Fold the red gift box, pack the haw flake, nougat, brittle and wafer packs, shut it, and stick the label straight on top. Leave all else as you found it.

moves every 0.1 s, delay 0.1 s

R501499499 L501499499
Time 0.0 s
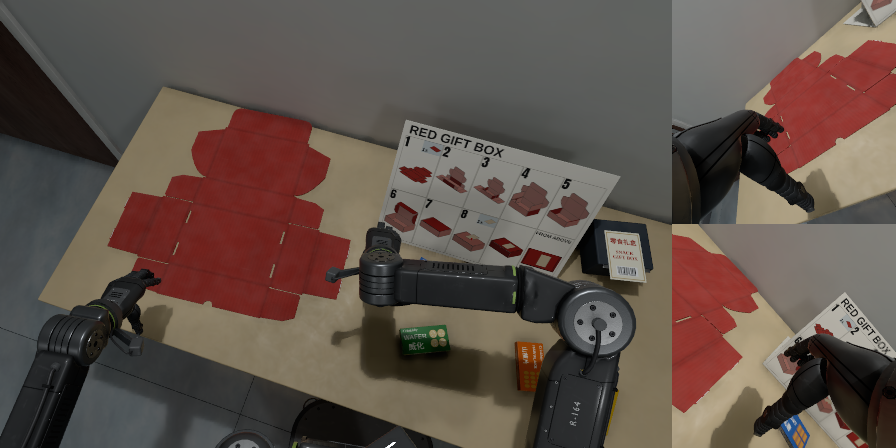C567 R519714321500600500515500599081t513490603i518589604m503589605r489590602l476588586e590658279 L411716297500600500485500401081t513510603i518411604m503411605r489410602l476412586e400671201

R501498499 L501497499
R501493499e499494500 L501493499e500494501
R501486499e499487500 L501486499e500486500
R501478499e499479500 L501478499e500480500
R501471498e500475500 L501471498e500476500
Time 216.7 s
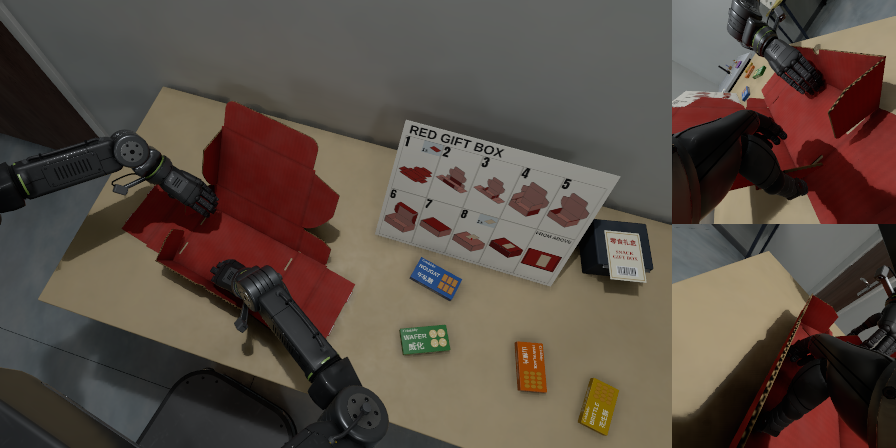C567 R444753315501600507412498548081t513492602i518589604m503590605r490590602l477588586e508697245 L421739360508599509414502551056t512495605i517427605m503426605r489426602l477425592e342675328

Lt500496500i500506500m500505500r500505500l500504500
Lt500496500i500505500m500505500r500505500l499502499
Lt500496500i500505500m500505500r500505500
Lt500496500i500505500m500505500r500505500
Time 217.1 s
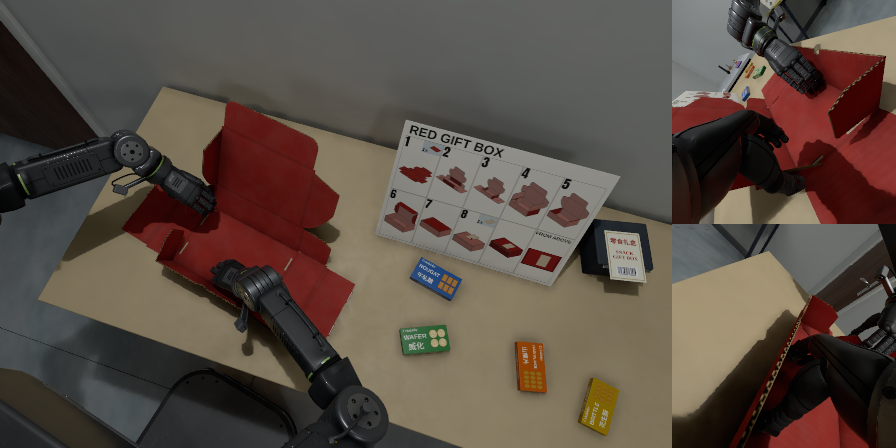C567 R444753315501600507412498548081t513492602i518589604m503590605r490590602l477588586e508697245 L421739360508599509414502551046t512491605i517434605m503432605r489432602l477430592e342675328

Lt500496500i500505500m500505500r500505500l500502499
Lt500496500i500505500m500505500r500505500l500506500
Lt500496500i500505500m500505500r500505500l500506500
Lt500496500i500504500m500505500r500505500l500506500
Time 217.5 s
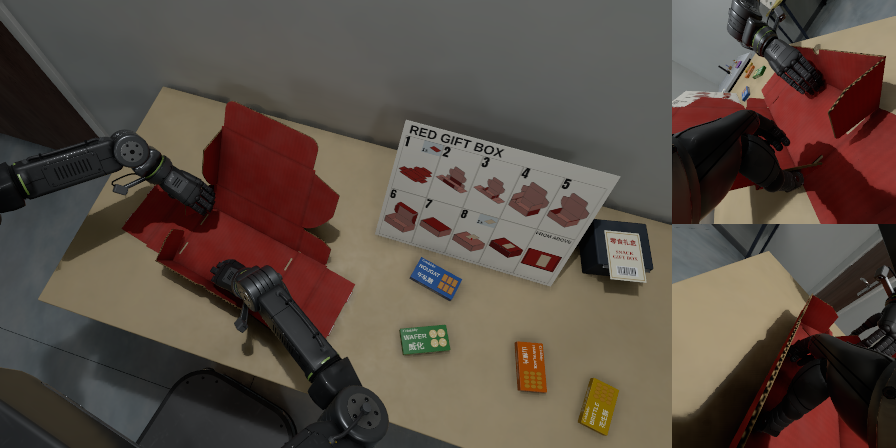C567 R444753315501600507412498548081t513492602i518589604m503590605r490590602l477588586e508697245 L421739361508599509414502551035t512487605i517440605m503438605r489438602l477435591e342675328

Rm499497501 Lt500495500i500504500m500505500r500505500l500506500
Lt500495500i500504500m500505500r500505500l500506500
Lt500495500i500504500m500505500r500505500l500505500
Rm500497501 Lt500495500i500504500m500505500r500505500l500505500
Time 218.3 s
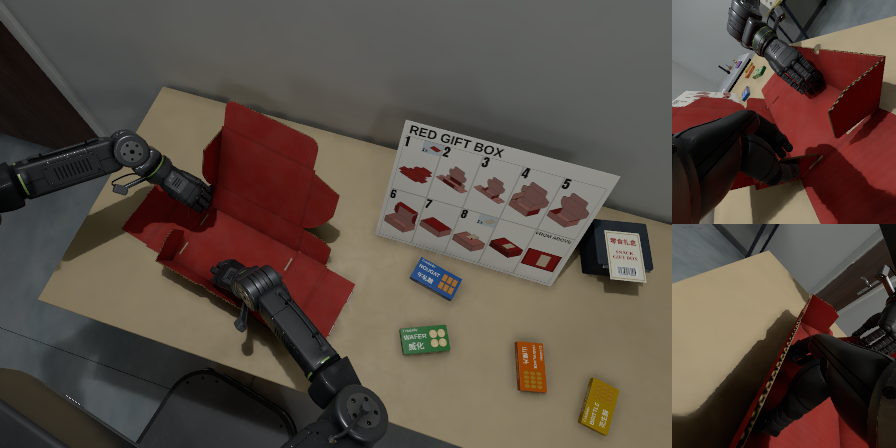C567 R444753315502600507412498548081t513492602i518589604m503590605r490590602l477588586e508697245 L421739361508599509414502551014t513476605i517450605m503450605r489450602l477447591e342675328

Lt500494500i500505500m500505500r500506500l500505500
Rm499497502 Lt500494500i500505500m500505500r500506500l500505500
Lt500494500i500505500m500505500l500505500
Lt500494500i500504500l500504500
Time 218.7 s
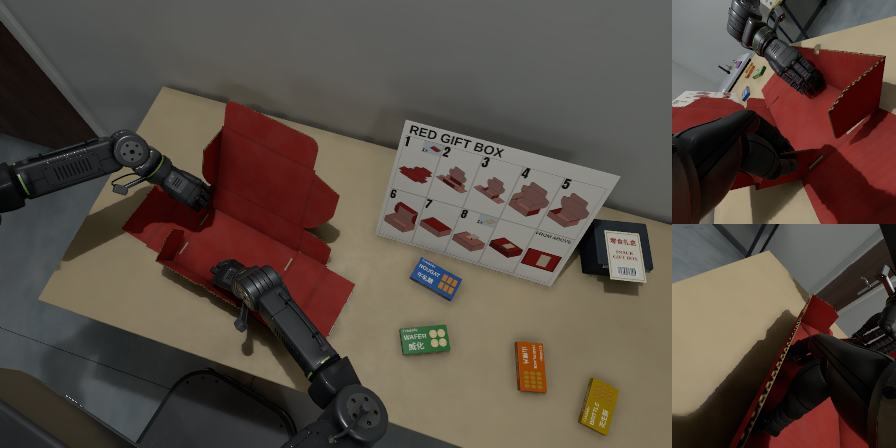C567 R444753315502600507412498548081t513492602i518589604m503590605r490590602l477588586e508697245 L421739361508599509414502551002t513470605i517455606m503456606r489456603l477454592e342675328

Lt500496498i500502499m500501499l500506500
Lt502484493i499507496m500504497r501503499
Lt503473486i499513493m501507495r501505498
Lt504469483i499515492m501508495r501506497l501502499
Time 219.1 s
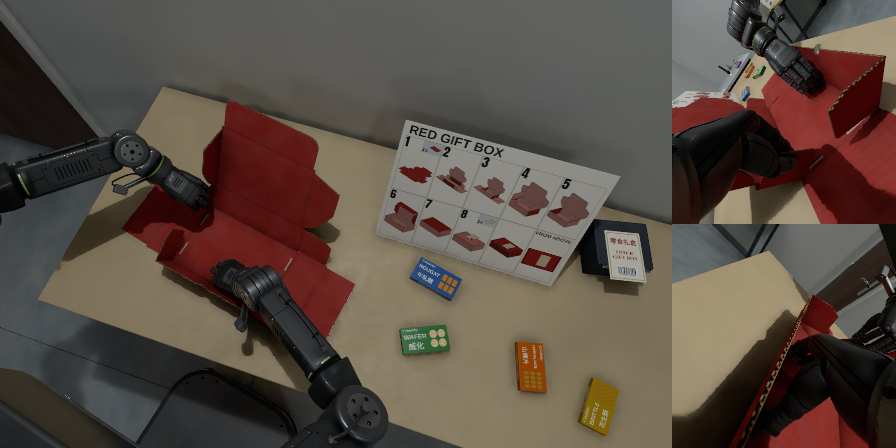C567 R444753315501600507412498548081t513492602i518589604m503590605r490590602l477588586e508697245 L421739361508599509414502551000t513468604i517457605m503457605r490457603l476458592e342676328

Ll502503499
Lm500508496
L500500500500499500500l502502499
Ll502503499
hold
L499500498501499499500
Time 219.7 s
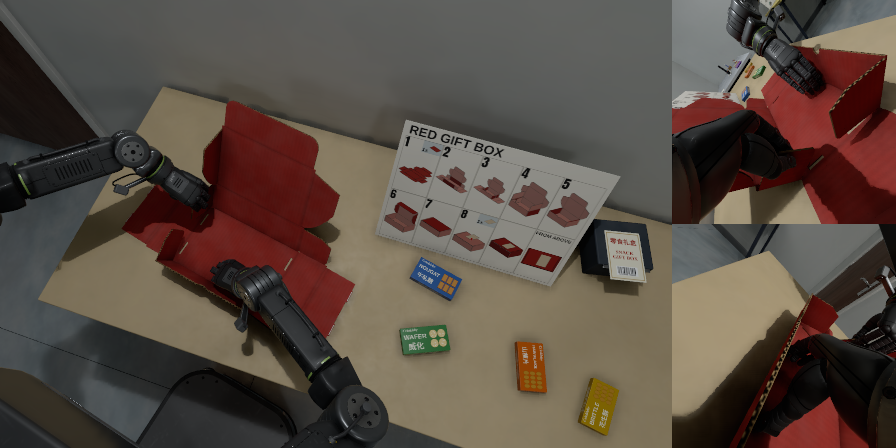C567 R444753315501600507412498548081t513492602i518589604m503590605r490590602l477588586e508697245 L421739360507599509414502551000t513467604i517457605m504457605r490457602l476458592e342676328

L498501497503499498500
L496502495506500497500
L496503494509500495500
Rm500496502 L495504493510500494500
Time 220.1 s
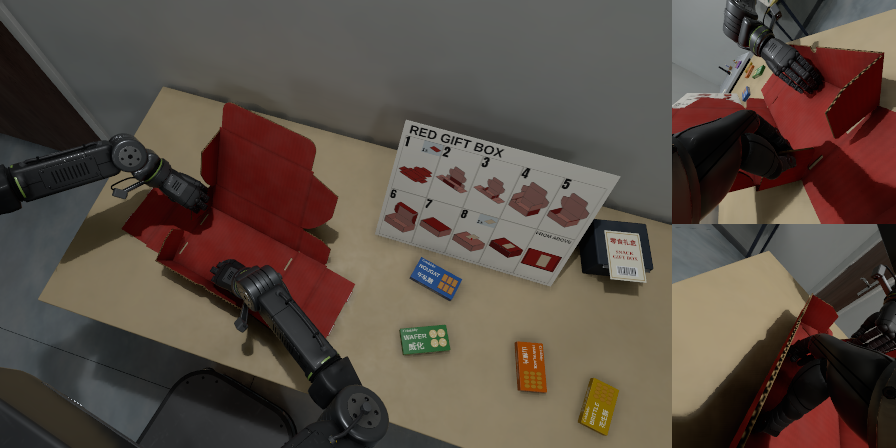C567 R444753315501600507412498548081t513492602i518589604m503590605r490590602l477588586e508697245 L420739359510598515414501551000t513467604i517457605m504457605r490457602l476458592e339676327

L495505492511499494500
L495505492511499494500
L496505492511499494500
L496505493511500493500t504471485l503503499
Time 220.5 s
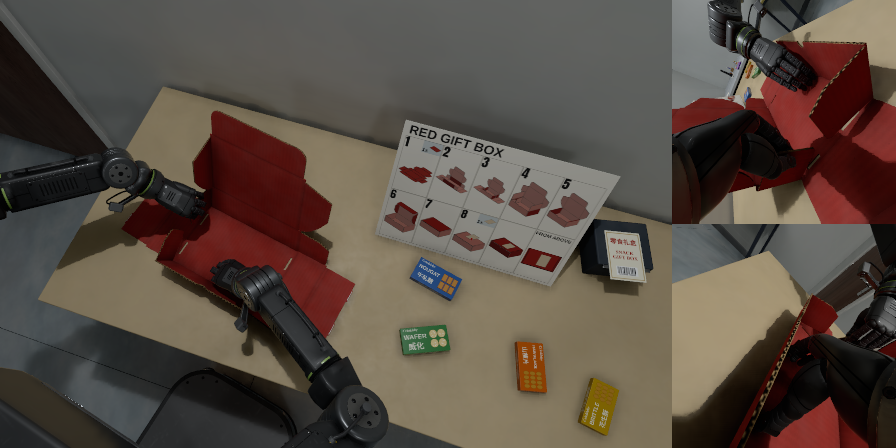C567 R444753315501600507412498548081t513492602i518589604m504590605r490590602l477588586e508697245 L419741357517594528414500551000t513467604i517457605m504457605r490458602l476458592e333676324

Rm499496502 L496506493510500493500
L496506493510500493500
L496507494511499494500
L496507494510499494500
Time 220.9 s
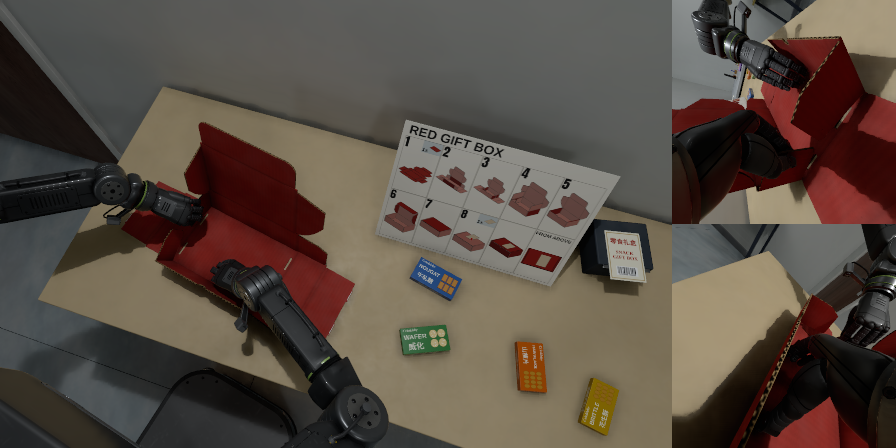C567 R444753315501600507412498548081t513492602i518589604m503590605r490590602l477588586e508697245 L418743356524589539414500551000t513467604i517457605m504457605r490458602l477458592e328676321

L497506495509500495500
L497506496507500495500
L498504497505500496500
Rt500501500
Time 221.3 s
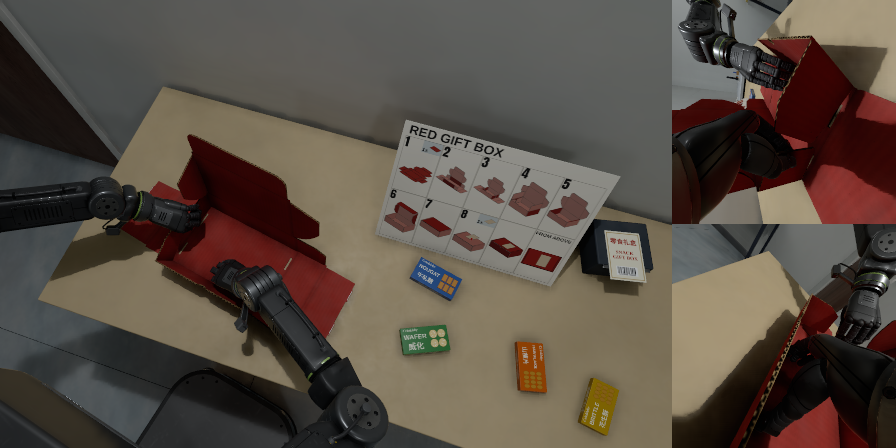C567 R444753315501600507412498548081t513492602i518589604m503590606r490590602l477588586e508697245 L418744354529583548414500551000t513467604i517457605m504457605r490458602l477458592e325677319

Rm499495501 L499501499502500499500
hold
hold
hold
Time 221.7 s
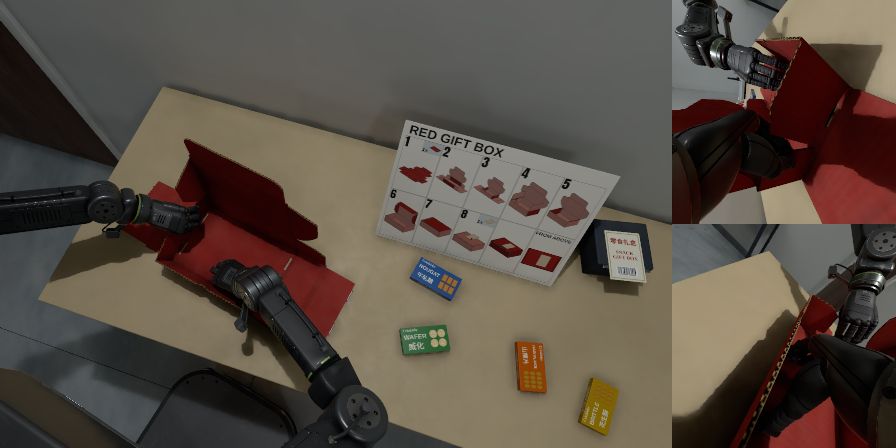C567 R444753315501600507412498547081t513492602i518589604m503590605r490590602l477588586e508697245 L417745354529582549415499552000t513467604i517457605m504457605r490458602l477459592e325677318

L500500500t504472485i499514493l502504498
hold
hold
Rm500495502
Rt501501501
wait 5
Rm499496502
L499504499502499498500
L498509497504499497500
L498511497505499497500
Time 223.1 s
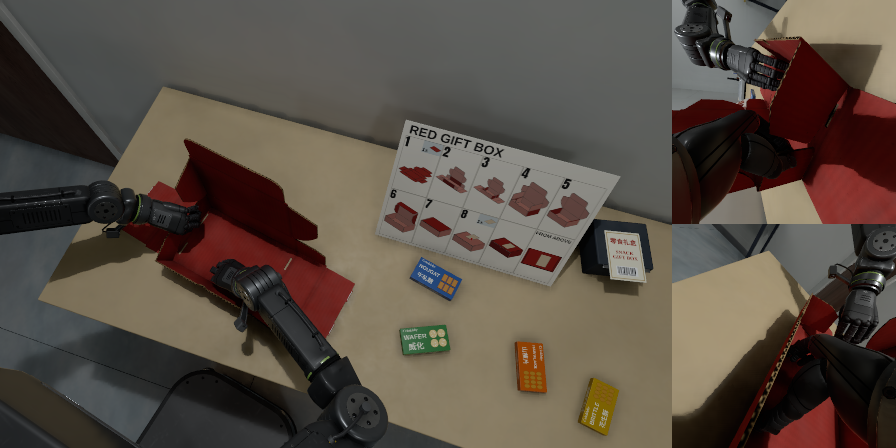C567 R444753315501600507412498547081t513492603i518589604m503590605r490590602l477588586e508697245 L417745354530581550414500552000t513467604i517457605m504457605r490458602l477459592e324677318

Rt501501500 Lt503472485i499513494l503504498
hold
hold
L500506500
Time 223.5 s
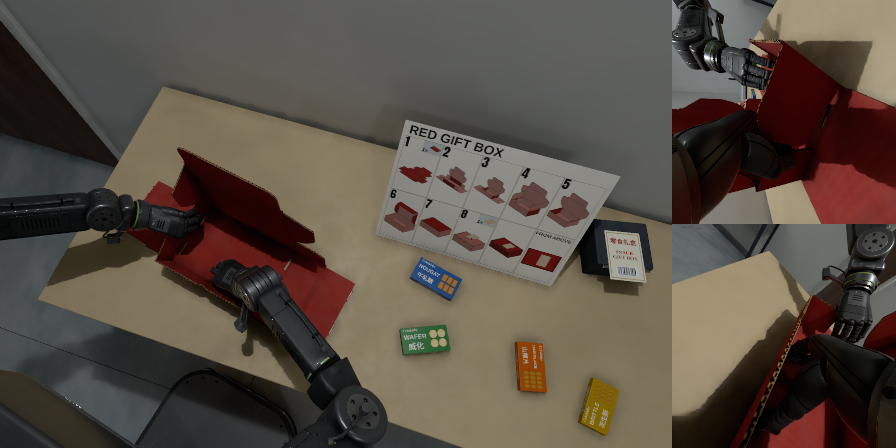C567 R444753315501600507412498547081t513493603i518589604m503590605r490590602l477588586e508697245 L417746354531578554414499551000t512467604i517458605m504457605r490458602l477459592e324678317

Rm500495501
Rt502501500
hold
R501507500 L500507501
Rt502501500
hold
L500506500
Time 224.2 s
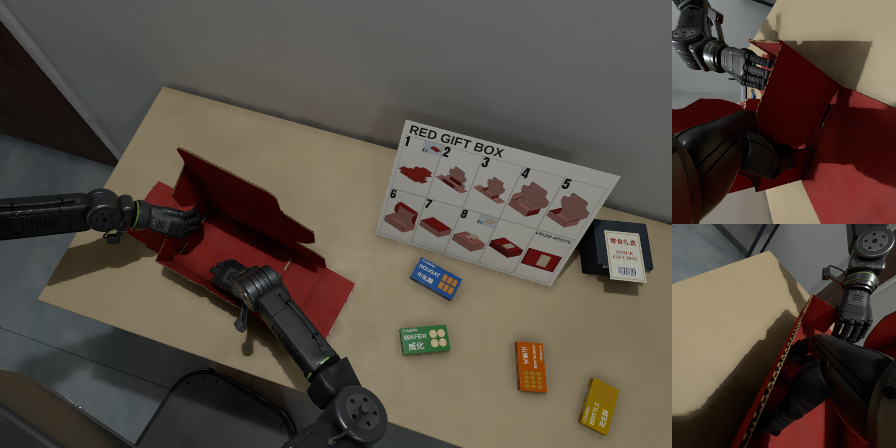C567 R444753315502600507412498547081t513492602i518589604m503590605r490590602l477588586e507697245 L417746354531578554414499551000t512467604i517458605m504458605r490458602l476459592e324678317

Rm501495502
R501508500
Rt503501501
Rm500495502 Lt505472485m499506497l504504498
R501507499
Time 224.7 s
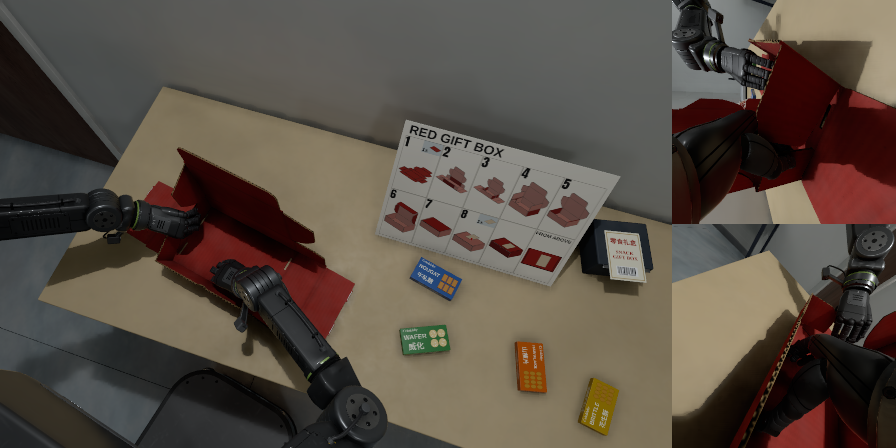C567 R444753315502600507412498548081t513492603i518589604m503590605r490590602l477588586e507697245 L417746353531578554414499551000t512467604i517458605m504457605r490458602l476459592e324678317

Rt503501500
L500506501m501505498
hold
hold
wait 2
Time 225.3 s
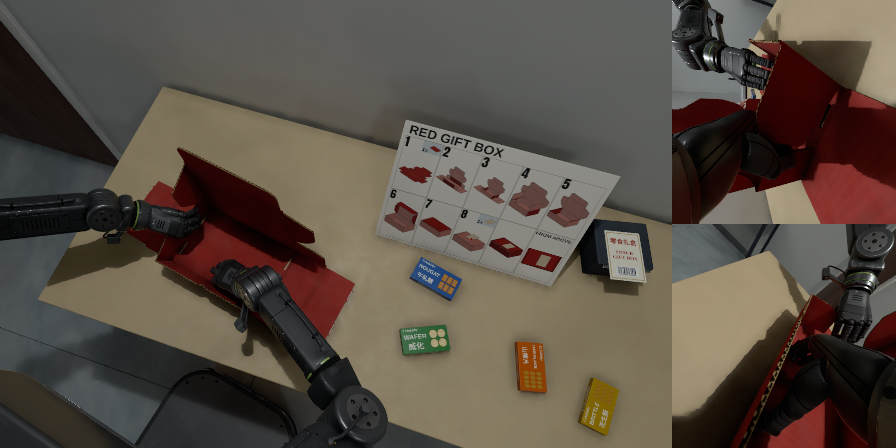C567 R444753315502600507412498548081t513492602i518589604m503590605r490590602l477588586e508697245 L417746354531578554414499551000t512467604i517458605m503457605r490458602l477459592e324678317

Rm501494501
hold
hold
hold
hold
R501508499m500494502
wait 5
L500507500
hold
Rm501493502
Rm501493503
hold
hold
hold
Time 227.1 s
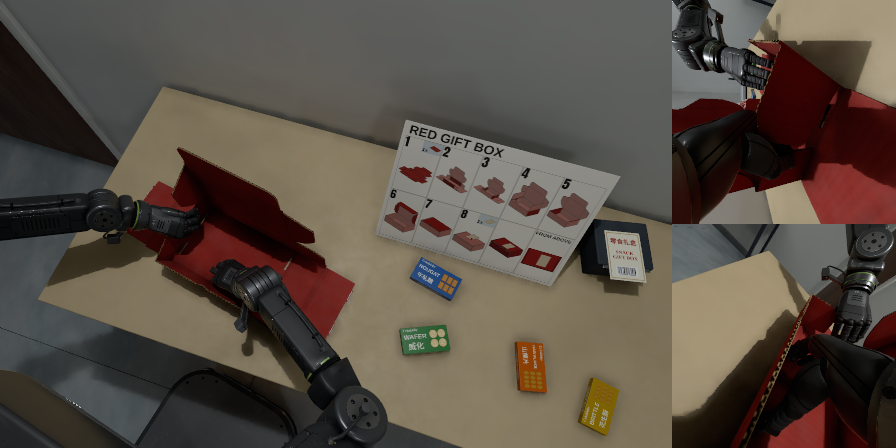C567 R444753315501600507412498548081t513492602i518589604m503590606r490590602l477588586e508697245 L417746353531578554414499551000t512467604i516458605m503457605r490458602l476459592e324678317

Lt506473486i500512494m500506497l503504498
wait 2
L500506501i502514493m501505497
hold
Rm501493501
L500507501i500511495m501505498
hold
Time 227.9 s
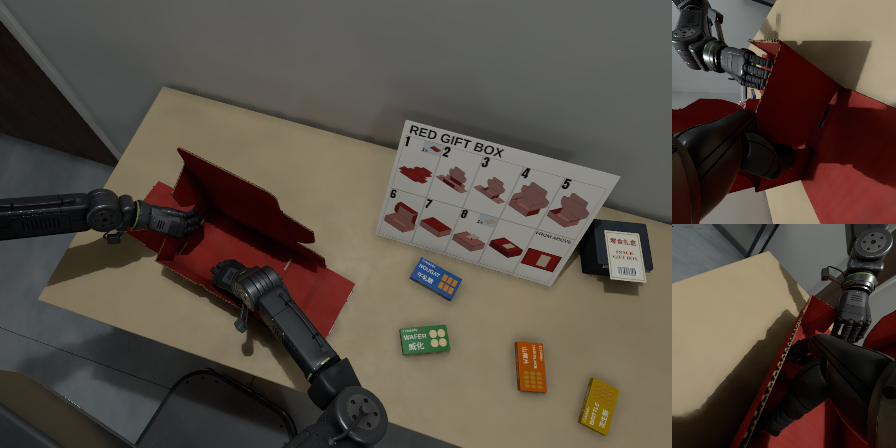C567 R444753315501600507412498548081t513492602i518589604m503590605r490590602l477588586e507697245 L417746354531578554414499551000t512467604i518458604m503457604r490458602l476459592e324678317

Li498509496l503505498
Li495507497
hold
Li497511495m501506497l505505497
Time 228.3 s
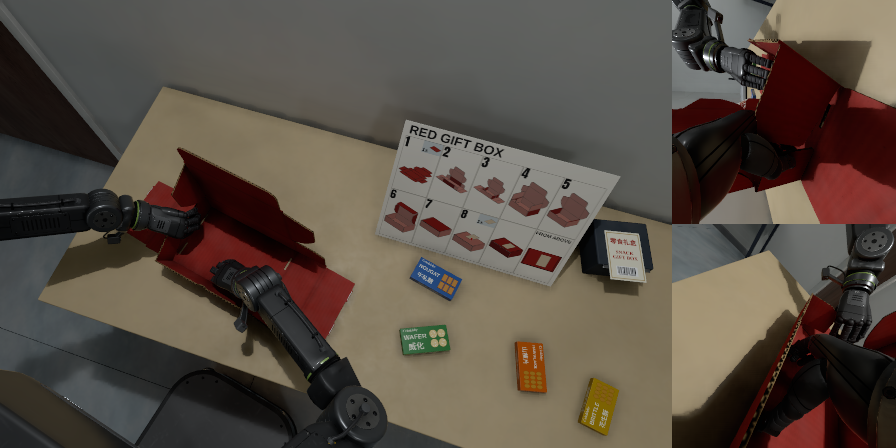C567 R444753315502600507412498548081t513492602i518589604m503590605r490590602l477588586e507697245 L417746353531578554414499552000t512467604i519457605m503457605r490458602l475459592e324678317

R501498501499500499500t501513504i500490502m500492501r500495500l500497502
R501493500t500512503m500494501
R502482500498501499500t500511502i500491501m500494500r500495500l500497502
R504468500498502500500t499504500i500495500m500496500r500495500l500496502 Lt505471484i498515492m500508496r501504498l502501500
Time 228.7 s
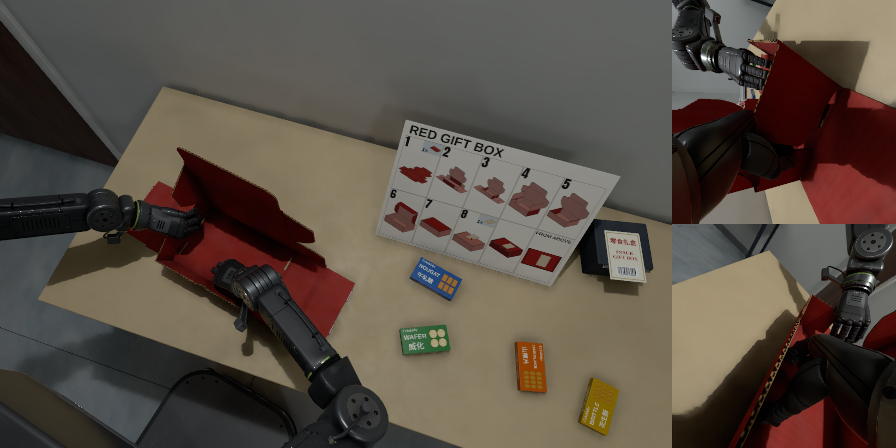C567 R445751315503600506412499548066t513503605i518579606m503584606r490585602l476585587e508696245 L417746354531578554414499552000t512467604i518457605m504457605r490458602l476459591e324678317

R506456498498506501500t499501500i500496500m500496500r500495500l500496502
R511451494498510503500t500501500i500495500m500495500r500495500
R513456487497514505500i500495500m500496500r500495500l500497501
R513464479498517505500i500496500m500496500r500495500l500497501
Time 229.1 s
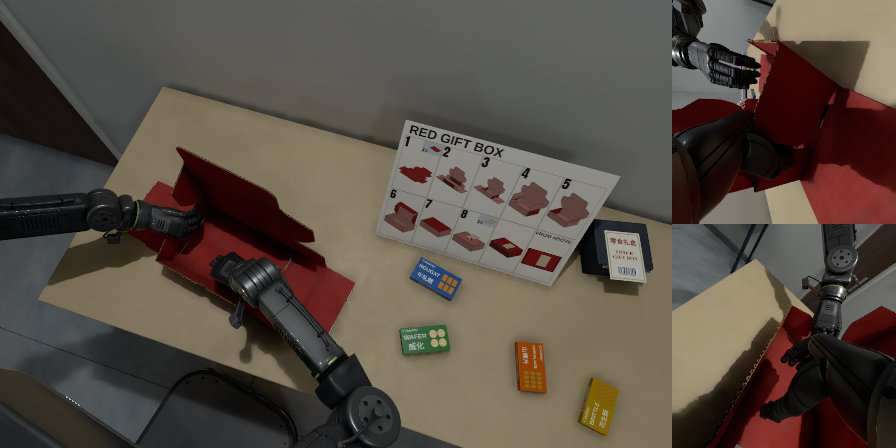C567 R447736313500600504417498556059t513504605i518573605m503579605r490579602l476581590e514691243 L417747354531578554414499551000t511467604i518457605m504457605r490457602l476458592e324678317

R511476472498518504500t500502500i500495500m500495500r500495500
R510486466500519503500i500495500m500495500r500495500l500495502
R508494462500519502500i500495500m500495500r500495500l500490502
R507498460501519501500t500502500i500495500m500495500r500495500
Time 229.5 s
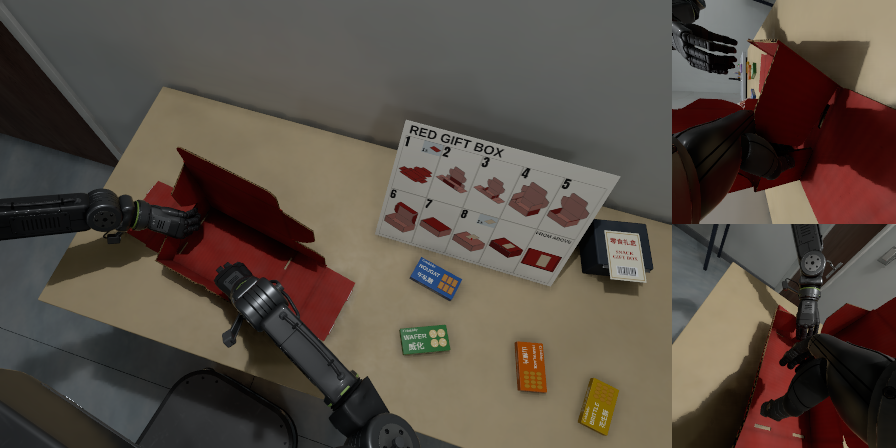C567 R451729303497600504432495573052t513506605i518568605m503573606r490573602l476574592e520691232 L417747354531578554414499551000t511467604i518457605m504457605r490457602l476458592e324678317

R506500459501519501500i500495500m500495500r500495500
R506502459501519501500i500495500m500495500r500495500l500497500 L500506500
R507508460501518501500t500502500i500495500m500495500r500495500l500497500
R509520464500516500500i500495500m500495500r500495500l500497500
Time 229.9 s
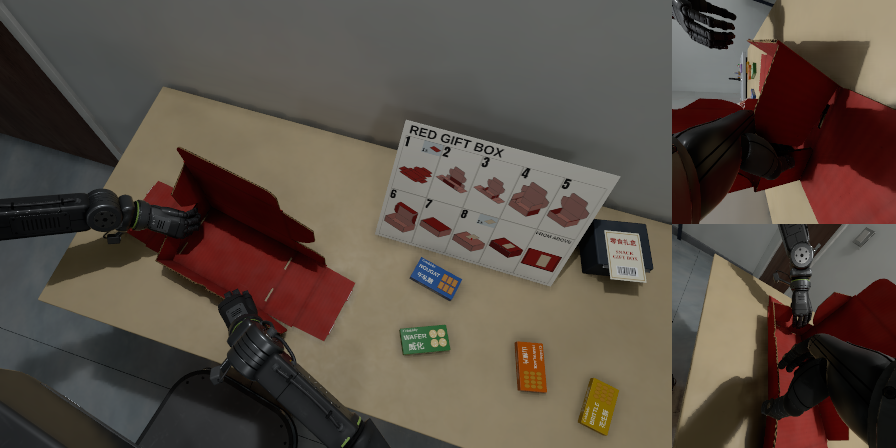C567 R453730289497600506450493586044t513507605i518562605m503567606r490567602l476567592e522693216 L417747354531578554414499551000t511467604i518457605m504457605r490457602l476458592e324678317

R510530471500513500500t500502500i500495500m500494500r500495500l500497500
R509536480500509500500t500503500i500494500m500494500r500495500l500497500 L500507500
R508535488500506500500i500494500m500494500r500495500l500497500
R506529493500504500500t500504500i500494500m500494500r500495500l500497500
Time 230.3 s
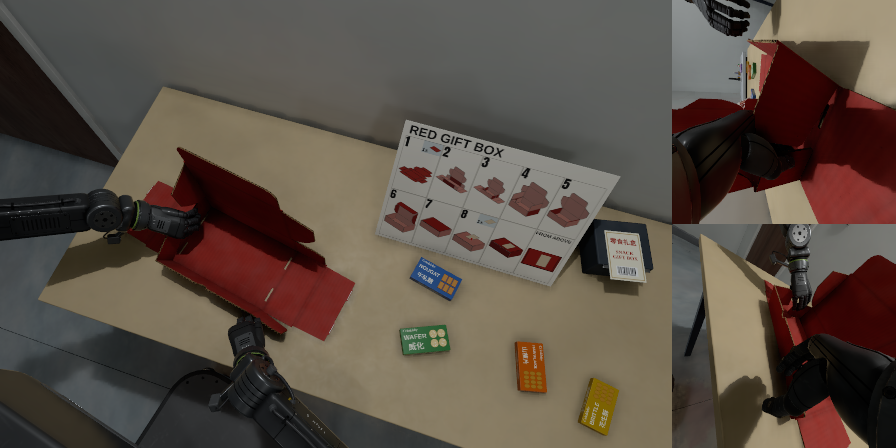C567 R456740281497600507462493592035t513510605i518555606m503560606r490561602l476563592e520695205 L417747354531578554414499551000t511467604i518457605m504457605r490457602l476458592e324678317

R504521496t500505500i500494500m500494500r500495500l501496500
Rt500506500i500494500m500494500r500495500l501496500
Rt500507500m500494500r500495500l500496500 Lt507471485r500503498l502503499
R500501500t500507500m500494500r500495500l500496500
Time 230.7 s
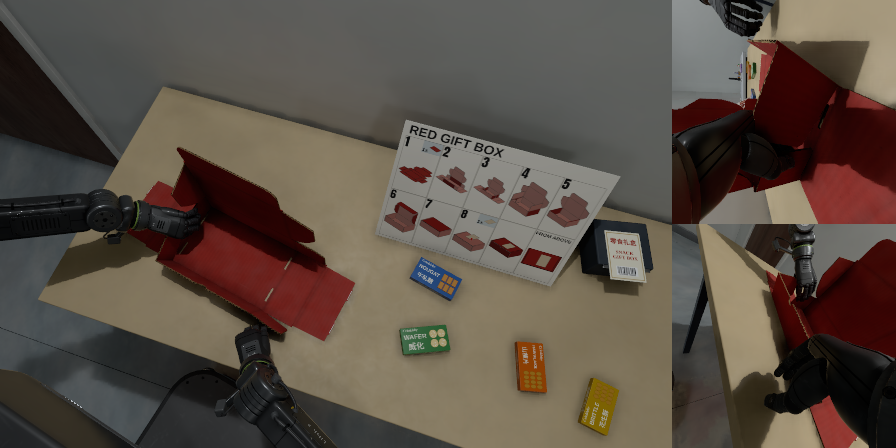C567 R458745280497600507463493593022t513516605i518548606m504553606r490555602l477559592e519696202 L417747354531578554414499551000t511467604i518457605m504457605r490457602l476458592e324678317

Rt500507500m500494500r500495500l500495500
Rt500507500r500495500l500494500
Rt500507500l500494500
Rt500507500l500495500
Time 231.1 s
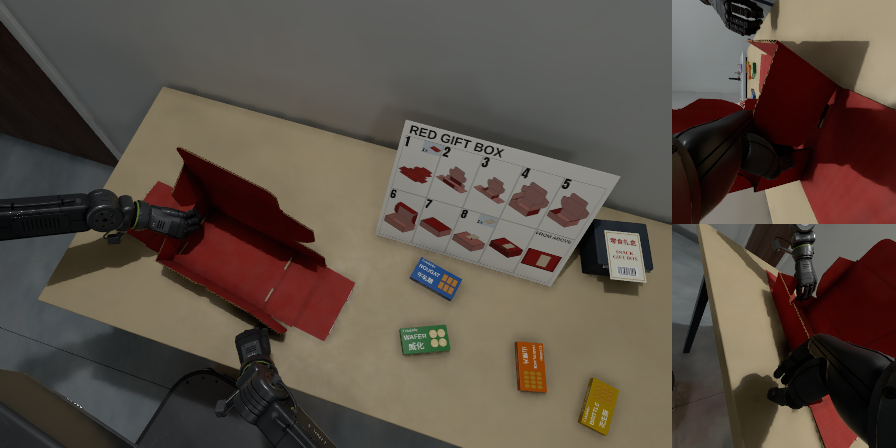C567 R458746280498600507463493593010t513524605i518547606m504547606r490549602l477552592e519696202 L417747354531578554414499551000t511467604i518457605m504457605r489457602l475458592e324678317

R500501502t500506499
Rt501512496i499494498m500497498
Rt499503500i500500499m500500499
Ri500501500m500501500
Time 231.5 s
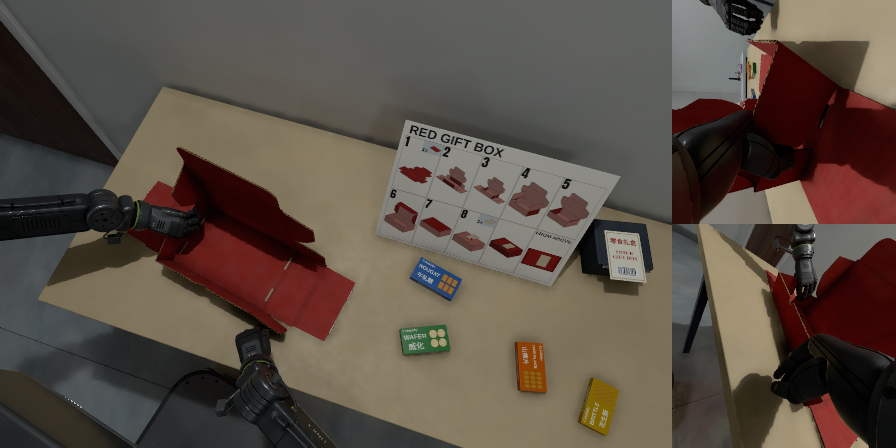C567 R458746280498600507463493593000t513534603i517544604m504545604r490548602l477549592e519696202 L417747354531578554414499551000t511467604i518457605m504457605r489457602l475458592e324678317

hold
R499500501t500499500
hold
R500500501
R502500503
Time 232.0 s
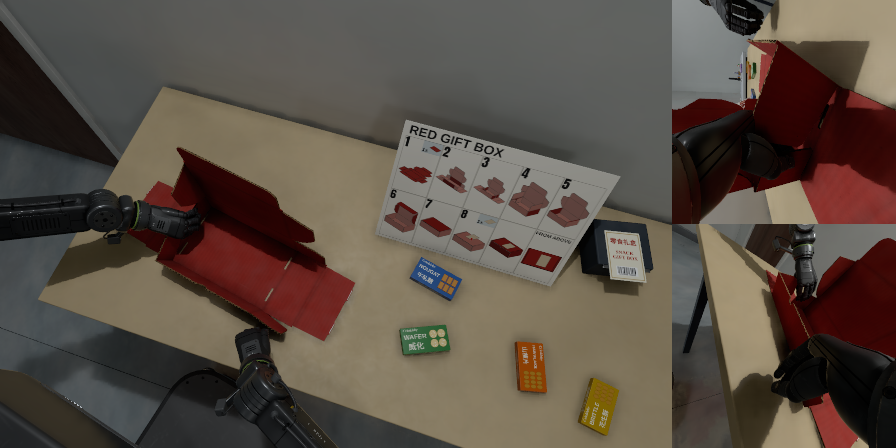C567 R457746280498600507463493593003t513531604i518547605m504547605r490548602l477549592e519696202 L417747354531578554414499551000t511467604i518457605m504457605r489457602l475458592e324678317

R505500505 Lt508471484i498514493r501502499l502504498
R508500508
R512500511e506493507
R513500513
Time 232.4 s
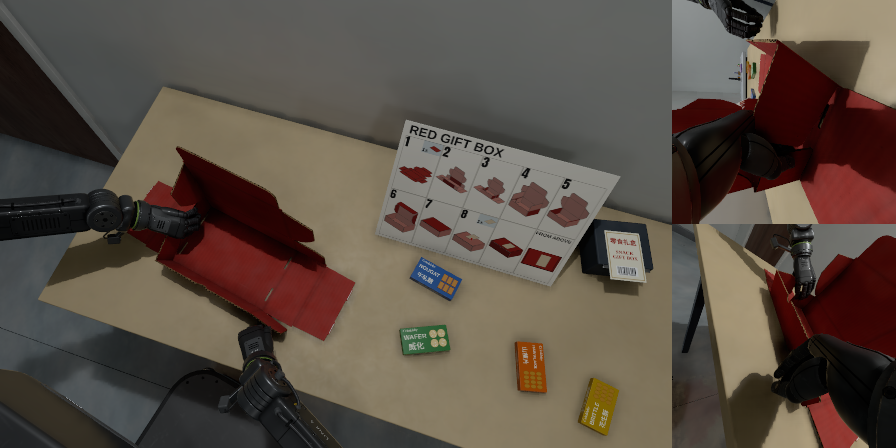C567 R460746282498600507463493593003t513531604i518547605m504547605r490548602l477549592e520695204 L417747354531578554414499551000t512467604i519457605m504457605r490457602l475459592e324678317

R514500514
R514500514l500500499
R514499514
R514499514 L500506500
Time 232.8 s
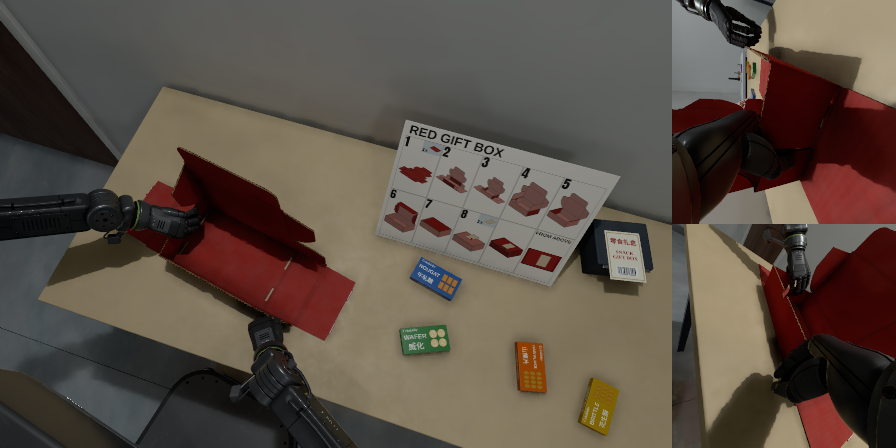C567 R465746287498600507463493593003t513531604i518547605m504547605r490548602l477549591e522693206 L417747354531578554414499551000t512467604i520457605m504457605r490457602l476459592e324678317

R513499515
R512499514r499500500
R510499513
R508500510
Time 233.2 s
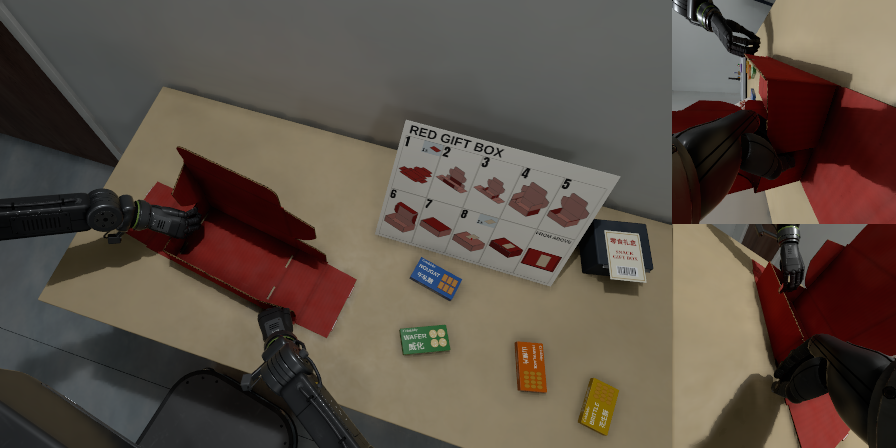C567 R469745292498600507463493593003t513531604i518547605m504547605r489548602l477549591e523692208 L417747354531578554414499551000t512467604i520457605m504457605r490457601l476459592e324678317

R505500508
R503500505
hold
Li497516492r500501500l503503499
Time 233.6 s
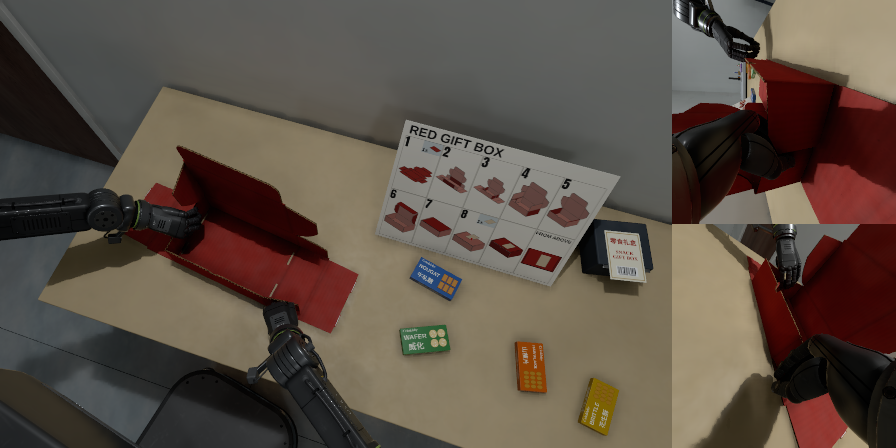C567 R470745293498600507463493593003t513531604i518547605m504547605r489547602l477549591e523691209 L417747354531578554414499551000t512467604i520457605m504457605r490457601l476459592e324678317

L499506499499500500500
hold
hold
Lt508472485i500515493m500508495r500502499l503504498
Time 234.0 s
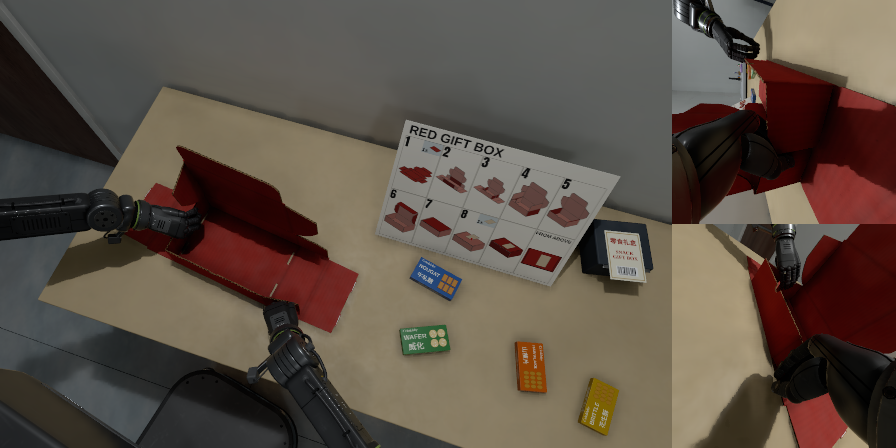C567 R470745293498600507463493593003t513531604i518547605m504547605r489547602l477549591e523691209 L417747354531578554414499551000t511466603i516456605m504457605r490457602l475459592e324678317

Rr501500500 L500506499t507477489i501512495m500507496
L500507499t507482493i500509496m500505497r500501500
Lt506486495i498508497m501504498l503503499
Lt506488495i497507497r500499500
Lt505489496i499505498m501502499l503502499
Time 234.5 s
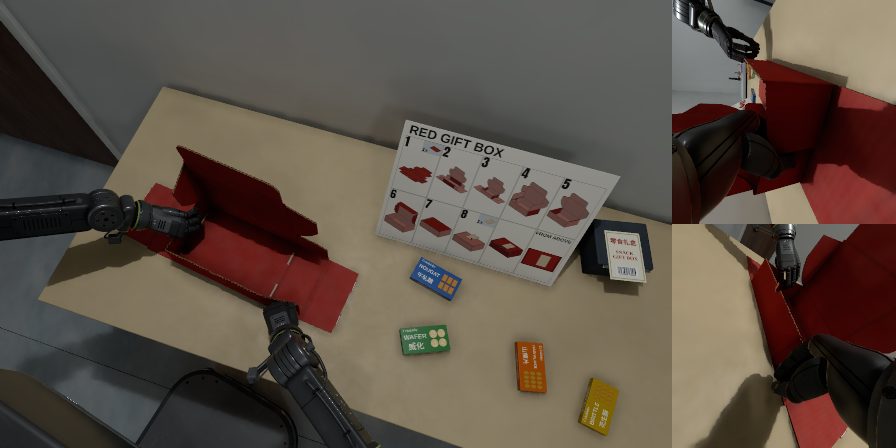C567 R470745293498600507463493593003t513531604i518547605m504547605r490547602l477549591e523691209 L417747354531578554414499551000t512468604i517457605m503457604r490457602l475459592e324679317

L499505499t504490497i500504499r500501500
L499505499t503491497i500503499m500501500r500501500
Rr499501500 L499506499l502501500
Lt502492498
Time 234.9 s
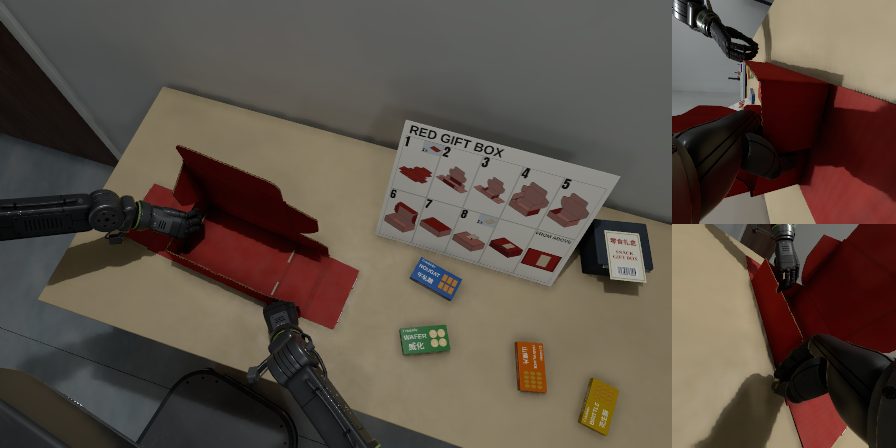C567 R470745294498600507463493593003t513531604i518547605m504547605r490547602l477549591e523691209 L417748354531578553414499551000t514468604i517456605m504457605r490457602l476460591e324679317

L500505499
L500504499t501493498l501502499
L500505499i500503499
L500505499
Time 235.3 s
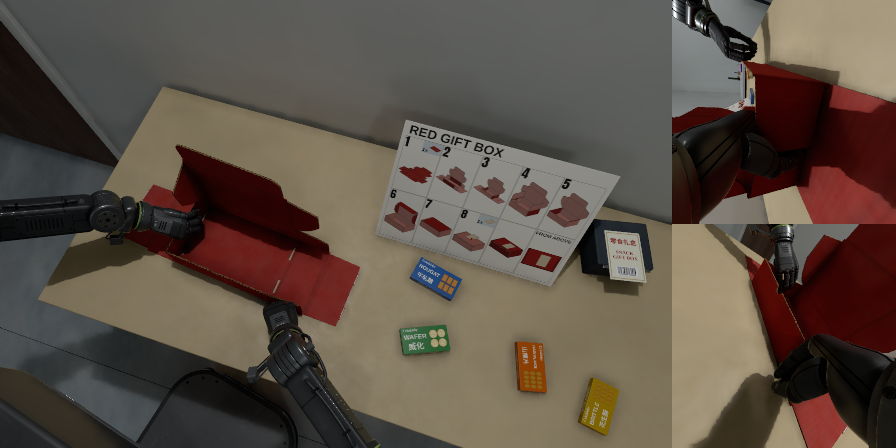C567 R470745294498600507463493593003t513531604i518547605m504547605r489548602l477549591e523691209 L417749354531579553414500551000t513468604i517456605m504457605r490457602l476460592e325679317

L500505499t501493498
Rr500500501 L500504499
Lt500493498
hold
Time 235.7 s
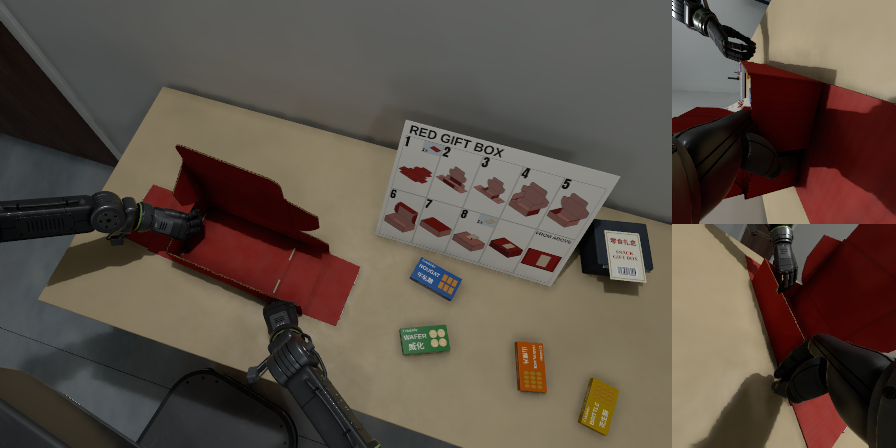C567 R470745294498600507463493593003t513531604i518547605m504547605r489548602l477549591e523691209 L417750354531579553414500551000t513468604i517456605m504457605r490457602l475460592e325680317

Rr500500499
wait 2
L500503499t501487495i500507497m500503498r500501499
L500505499t503477489i499512494m500506497r500503499
L500507499t504470484i499516492m501508496r501503499
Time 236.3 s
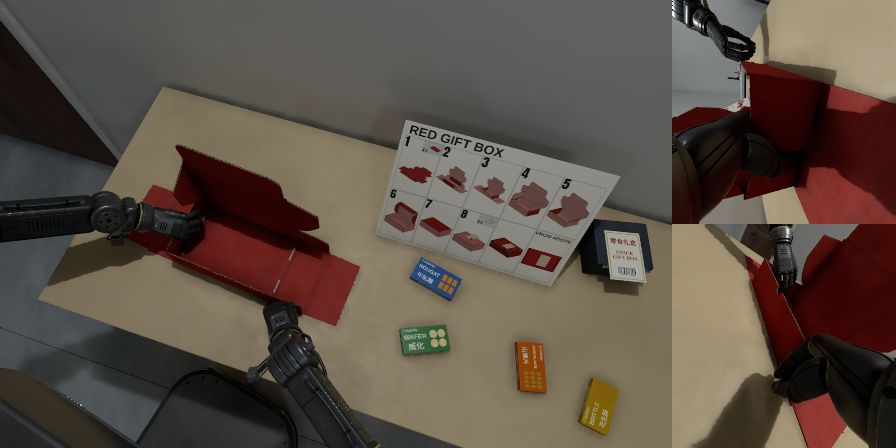C567 R470745294498600507463493593003t513531604i518547605m504547605r489548602l477549591e523691209 L417750354531579553414500551000t512468604i517456605m503457605r489458602l475460592e325680317

hold
L500507498r501503499l503502499
hold
L500508498
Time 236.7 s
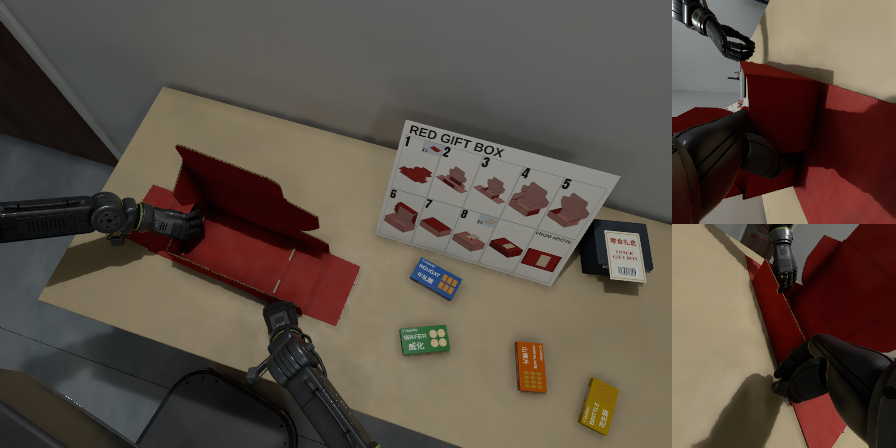C567 R470745293498600507463493593003t513531604i518547605m504547605r489548602l477549591e523691209 L417750354531578553414500551000t512467604i517457605m505457605r490458602l476459592e325680317

Lm499507497
Lt505471484m499508496l502501500
hold
hold
